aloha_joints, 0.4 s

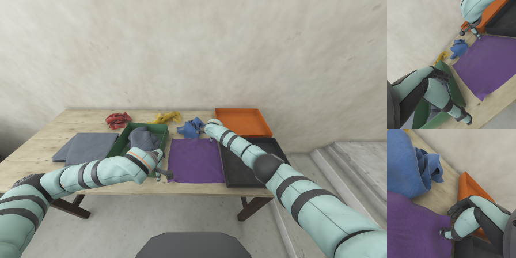R joints 61 12 -46 42 36 -72 84, 652 -118 824, 0 -1 -100, 94 -34 0, 33, tips 13 16 104, 18 63 105, 3 62 105. L joints 45 47 -52 138 74 -128 124, 377 129 964, 0 0 -100, -100 -1 0, 81, tips 12 11 103, 18 -89 104, 3 -89 105. Torso joints 292. Base. Head 0 40. Camera 116 0 1428, 71 0 -70, 0 -100 0
[0.792, 0.825, -0.911, 2.416, 1.288, -2.242, 2.173, 1.00, 0.012, 0.011, 0.103, 0.018, -0.089, 0.104, 0.003, -0.089, 0.105, 1.063, 0.217, -0.809, 0.737, 0.622, -1.256, 1.473, 0.41, 0.013, 0.016, 0.104, 0.018, 0.063, 0.105, 0.003, 0.062, 0.105, 0.292, 0.000, 0.000, 0.000, 0.000, 0.699]

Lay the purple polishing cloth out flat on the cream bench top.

[0.792, 0.825, -0.911, 2.416, 1.288, -2.242, 2.173, 1.00, 0.012, 0.011, 0.104, 0.018, -0.089, 0.104, 0.003, -0.089, 0.106, 1.065, 0.202, -0.818, 0.695, 0.607, -1.215, 1.464, 0.42, 0.013, 0.016, 0.104, 0.018, 0.063, 0.105, 0.003, 0.062, 0.105, 0.292, 0.000, 0.000, 0.000, -0.001, 0.699]
